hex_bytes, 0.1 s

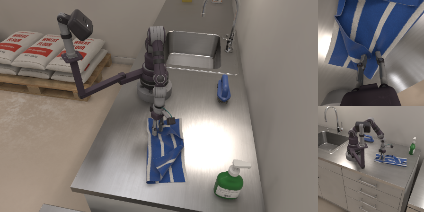R 3 684 628, -3 100 -3, -70 -4 -71, 24. Camera 705, 1 66 75, 100 -1 0

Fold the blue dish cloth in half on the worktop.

8017E87FB7CC7FC800D8E
